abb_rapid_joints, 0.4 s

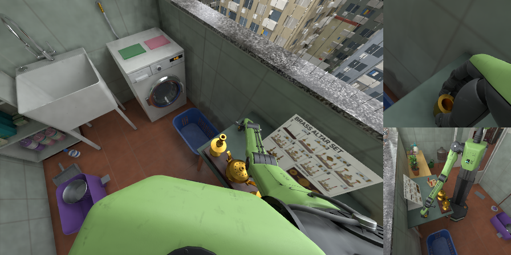R joints 28 8 36 -27 25, 609 -256 73, 6 13 -99, 91 -41 0, 24, tips 15 27 124, 24 65 126, 6 66 125, -10 40 62. Torso joints 851. Base. Camera 114 12 888, 47 9 -88, 18 -98 0
MoveAbsJ [28.2,8.1,36.1,-27.4,25.3], vmax, fine, tool0;
g_MoveTo 23.8;
Set_thumb [14.9,26.6,124.0];
Set_index [24.4,64.7,125.5];
Set_middle [6.2,66.3,124.7];
Set_ring [-9.7,40.1,61.8];
Set_torso [851.2];
Set_base [0.0,0.0,0.0];

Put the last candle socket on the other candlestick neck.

MoveAbsJ [27.4,8.2,38.4,-28.9,25.4], vmax, fine, tool0;
g_MoveTo 9.3;
Set_thumb [16.9,46.6,118.0];
Set_index [22.4,52.7,122.5];
Set_middle [6.2,56.3,121.7];
Set_ring [-9.7,41.1,57.8];
Set_base [-0.1,0.0,0.0];
